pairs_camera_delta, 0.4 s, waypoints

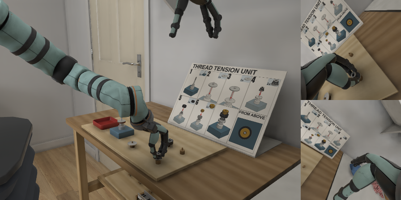R 94 -146 521, 0 97 24, 94 -9 34, 81, tips 13 -10 103, 18 89 104, 3 89 105. L 23 159 704, 1 97 24, -67 18 -72, 11, tips 13 -26 104, 21 -50 105, 5 -50 105. Base. Camera 367, -1 -97 -24

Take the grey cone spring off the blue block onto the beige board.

R: position x=+0 y=+0 z=+0 rotation rx=-0.1 ry=+0.1 rz=-0.1 | L: position x=+0 y=+3 z=+1 rotation rx=+0.0 ry=+0.1 rz=+0.3 grip=-11 thumb thumb_x=+1 thumb_y=-9 thumb_z=-3 index index_x=-2 index_y=+5 index_z=-1 middle middle_x=-1 middle_y=+4 middle_z=-2 | base forward=+0 left=+0 turn_left=+0.0
